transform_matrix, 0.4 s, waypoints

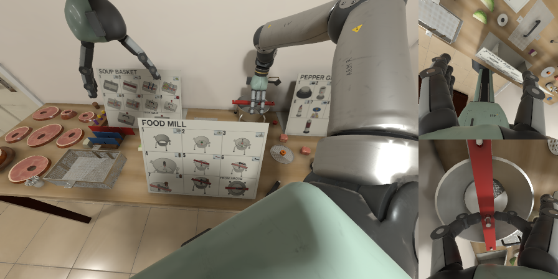R 566 -518 127, -8 5 -100, -86 51 9, 20, tips 0 -21 128, 23 93 137, 0 17 131, -23 93 137. L 519 -1 395, 0 0 -100, 0 -100 0, 126, tips 0 76 145, 23 -74 147, 0 -74 147, -23 -74 147. Base. Camera 124 -37 567, 57 -29 -77, -45 -89 0
right matrix: -0.510 -0.857 -0.076 0.566 -0.860 0.507 0.049 -0.518 -0.004 0.090 -0.996 0.127; gripper: 0.020; thumb: 0.000 -0.021 0.128; index: 0.023 0.093 0.137; middle: 0.000 0.017 0.131; ring: -0.023 0.093 0.137
left matrix: 1.000 0.000 -0.002 0.519 0.000 -1.000 0.002 -0.001 -0.002 -0.002 -1.000 0.395; gripper: 0.126; thumb: 0.000 0.076 0.145; index: 0.023 -0.074 0.147; middle: 0.000 -0.074 0.147; ring: -0.023 -0.074 0.147
base: 0.000 0.000 0.000

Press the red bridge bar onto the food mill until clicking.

right matrix: -0.509 -0.858 -0.064 0.566 -0.861 0.507 0.042 -0.518 -0.004 0.076 -0.997 0.133; gripper: 0.015; thumb: 0.000 -0.020 0.128; index: 0.023 0.094 0.136; middle: 0.000 0.012 0.129; ring: -0.023 0.094 0.136
left matrix: 1.000 0.000 -0.001 0.519 0.000 -1.000 0.001 -0.002 -0.001 -0.001 -1.000 0.394
